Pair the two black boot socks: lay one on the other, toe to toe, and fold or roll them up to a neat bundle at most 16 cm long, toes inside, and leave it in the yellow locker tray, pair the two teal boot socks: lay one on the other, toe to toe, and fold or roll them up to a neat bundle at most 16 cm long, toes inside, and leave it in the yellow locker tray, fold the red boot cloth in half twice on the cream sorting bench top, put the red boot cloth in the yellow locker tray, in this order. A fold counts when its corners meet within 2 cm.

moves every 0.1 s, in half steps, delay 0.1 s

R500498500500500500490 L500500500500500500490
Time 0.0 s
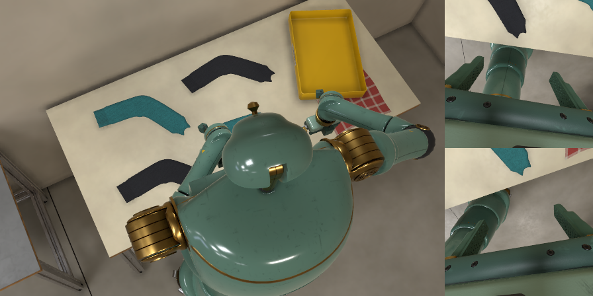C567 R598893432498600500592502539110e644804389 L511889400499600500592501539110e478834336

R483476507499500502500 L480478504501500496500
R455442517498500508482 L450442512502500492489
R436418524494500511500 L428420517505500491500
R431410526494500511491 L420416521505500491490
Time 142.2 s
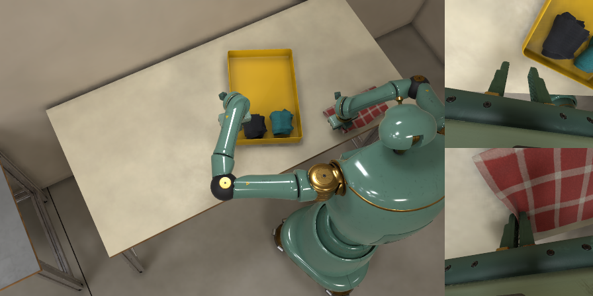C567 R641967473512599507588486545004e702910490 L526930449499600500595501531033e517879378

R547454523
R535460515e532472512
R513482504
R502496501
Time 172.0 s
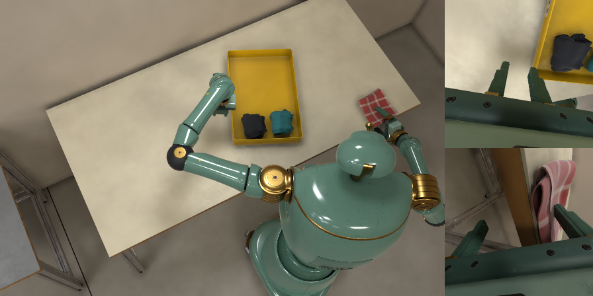C567 R684978489459547578478412542110e717944374 L513930466499600500600501497033e480879403

R511504478
R512504476e505496478
R512504476
R510504480
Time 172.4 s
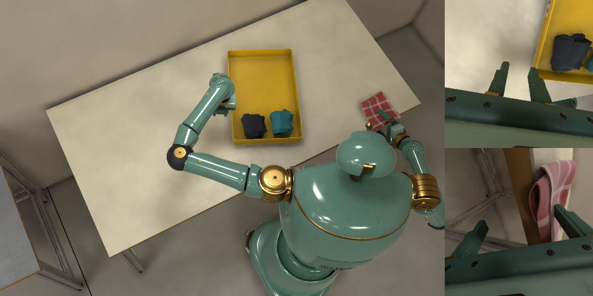C567 R687978485459548578478412542110e719943371 L513930466499600500600501497033e480879403

R506504487
R504502493
R504490499
R508476502
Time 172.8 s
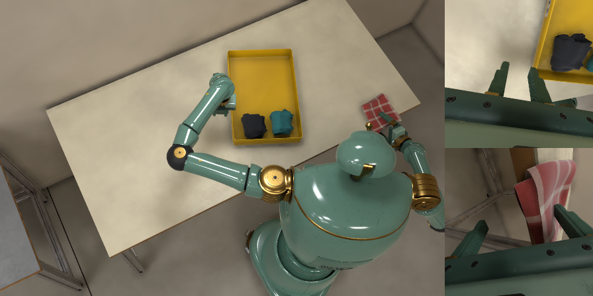C567 R688978483459548578478412542110e720942369 L513930466499600500600501497033e480879403

R509466505
R507466504
R506478502
R502492501
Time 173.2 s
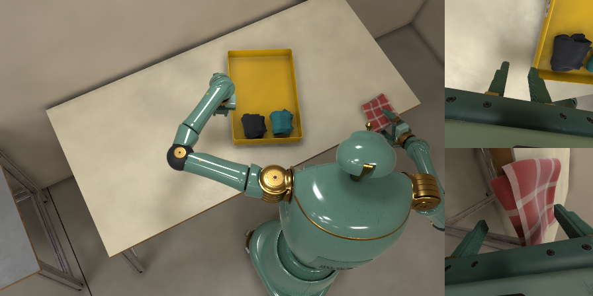C567 R689972484459548577477413543110e722941369 L513930466499600500600501497033e480879403

hold
hold
R503494497504500501474
R506488495507500504460
R506486494507500504462
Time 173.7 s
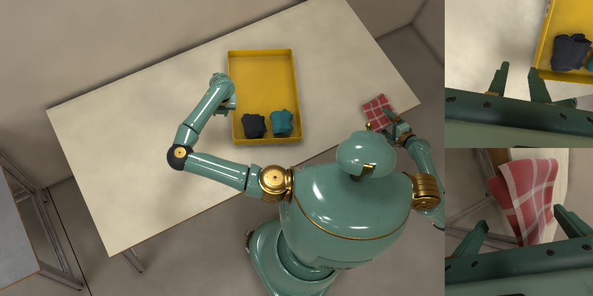C567 R690971484459548578478412542096e723940369 L513930466499600500600501497033e480879403

R506484494507500504500
R503476499506500502500
R497470501e497502497
R497470503
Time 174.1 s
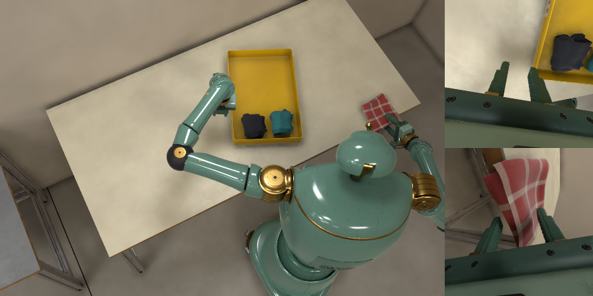C567 R691967483458543580480410538058e725938367 L513930466499600500600501497033e480879403

R497474501
R500476500
R500478500
R500486500
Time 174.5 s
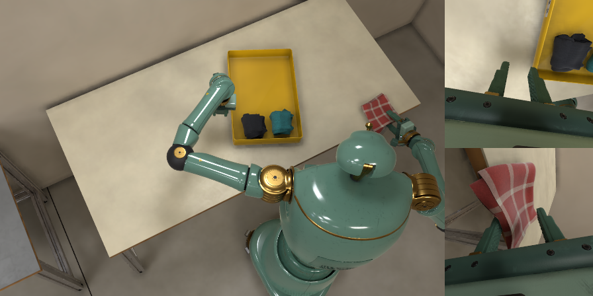C567 R690962483458543580480410538058e725938367 L513930466499600500600501497033e480879403

hold
hold
R498498499500500500460
R498498499500500500460
